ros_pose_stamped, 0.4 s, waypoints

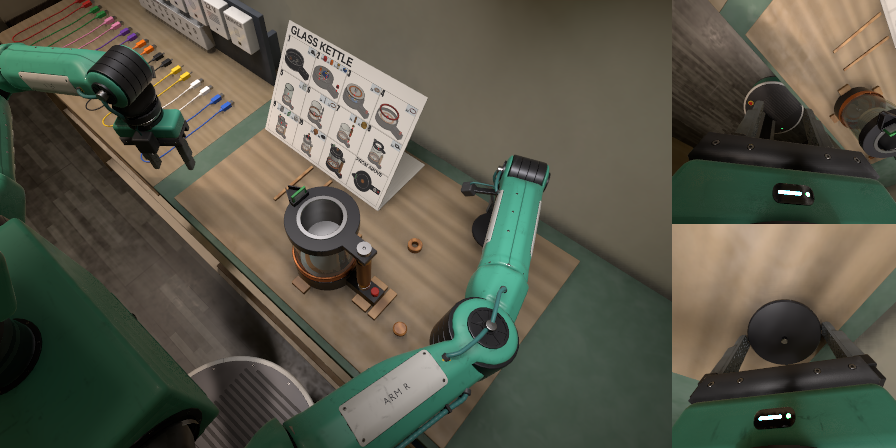R 803 -267 28, 0 0 -100, 79 61 0, 108. L 386 270 272, 0 -1 -100, 59 -81 1, 59. Base. Camera 217 -350 916, 35 37 -86, 65 -75 -6
right_pose: {position: {x: 0.8026, y: -0.2668, z: 0.0283}, orientation: {x: -0.440, y: -0.898, z: 0.000, w: 0.002}}
right_gripper: {position: 0.1084}
left_pose: {position: {x: 0.3857, y: 0.2705, z: 0.2725}, orientation: {x: 0.951, y: 0.310, z: -0.001, w: 0.005}}
left_gripper: {position: 0.0593}
base: {forward: 0.0000, left: 0.0000, turn_left: 0.000}

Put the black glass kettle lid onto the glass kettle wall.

right_pose: {position: {x: 0.8020, y: -0.2669, z: 0.0291}, orientation: {x: -0.440, y: -0.898, z: -0.001, w: -0.002}}
right_gripper: {position: 0.1024}
base: {forward: 0.0000, left: 0.0001, turn_left: 0.000}
